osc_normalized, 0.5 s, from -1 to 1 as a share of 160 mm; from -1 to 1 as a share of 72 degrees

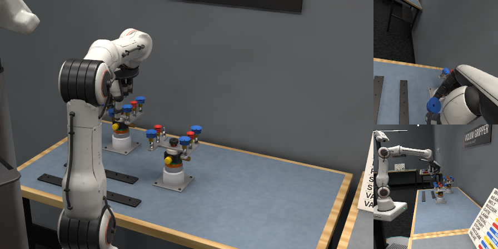R 422 425 240, -3 -1 -100, 22 98 -1, 14, tips 22 42 176, 22 91 178, 10 64 89, -14 60 80, -31 59 73. Camera -455 -955 917, 60 69 -41, 76 -65 1

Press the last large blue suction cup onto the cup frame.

[0.628, -0.391, -0.006, -0.005, 0.012, 0.010, 1.00, 0.000, 0.000, 0.000, 0.000, 0.000, 0.000, 0.000, 0.000, 0.000, 0.000, 0.000, 0.000, 0.000, 0.000, 0.000]
